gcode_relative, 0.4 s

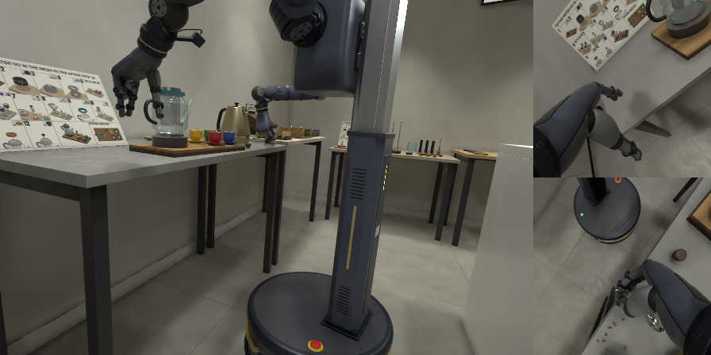R 441 -288 853, -6 -69 -72, -28 70 -65, 0, tips 15 43 122, 23 55 124, 6 55 124, -10 43 56, -22 42 51. L 250 555 933, 0 0 -100, -100 -8 0, 96, tips 15 12 123, 24 -106 124, 7 -106 126, -10 -40 66, -21 -39 60. Base. Camera -366 952 931, 55 -82 -19, -82 -56 7

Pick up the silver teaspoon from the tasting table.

T1 G91 G1 X-1.2 Y-2.7 Z16.7 A7.6 B-0.7 C-6.3 S0.0
